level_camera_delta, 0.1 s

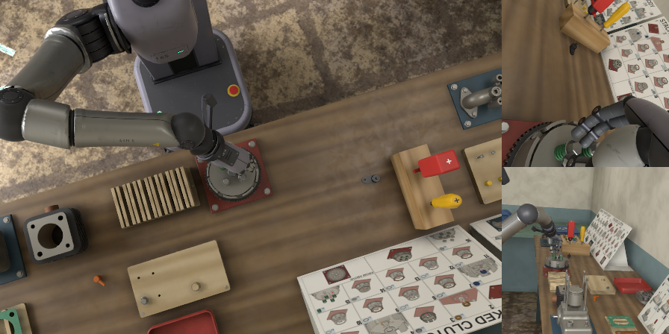R -29 1004 130, -1 100 0, 90 1 -44, 17, tips 12 25 104, 20 54 105, 5 55 106, -8 34 55. Base. Camera 1122, 0 99 11, 100 0 0

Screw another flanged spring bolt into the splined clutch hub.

R501500498500439499499t500501500i500500500m500500500r500500500 B500500500
